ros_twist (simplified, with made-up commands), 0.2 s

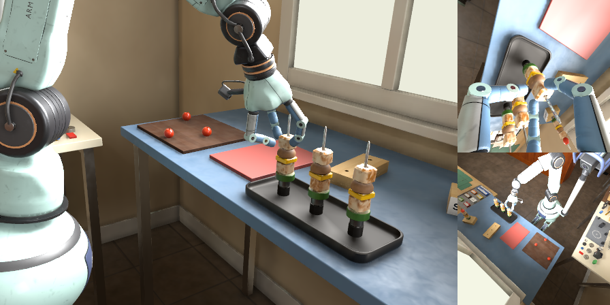R 413 -137 134, 38 5 -93, 92 10 38, 34, tips 0 -19 134, 24 14 144, -24 14 144. Base. Camera -32 -816 405, 41 84 -35, 90 -43 3

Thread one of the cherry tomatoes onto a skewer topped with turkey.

twist: {linear: {x: -0.100, y: 0.080, z: 0.033}, angular: {x: -0.04, y: 0.09, z: 0.00}}
gripper: {position: 0.051}
thumb: {thumb_x: 0.000, thumb_y: -0.020, thumb_z: -0.005}
index: {index_x: 0.000, index_y: 0.000, index_z: 0.000}
middle: {middle_x: 0.000, middle_y: 0.000, middle_z: 0.000}
cmd_vel: {linear: {x: 0.000, y: 0.000}, angular: {z: 0.00}}
